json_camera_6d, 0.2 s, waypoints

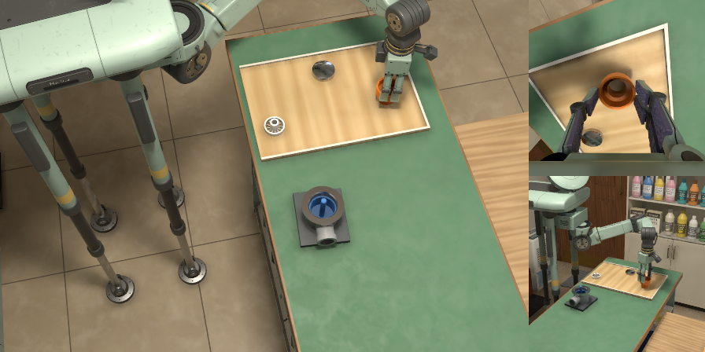R 296 -218 1639, 1 46 89, -9 88 -46, 57. Camera 1423, -1 -46 -89
{"arm": {"position": [0.296, -0.218, 1.639], "rotation": [0.996, 0.072, -0.049, -0.087, 0.884, -0.458], "gripper": 0.057}}

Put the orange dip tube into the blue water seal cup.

{"arm": {"position": [0.294, -0.222, 1.623], "rotation": [0.996, 0.071, -0.050, -0.086, 0.884, -0.459], "gripper": 0.048}}
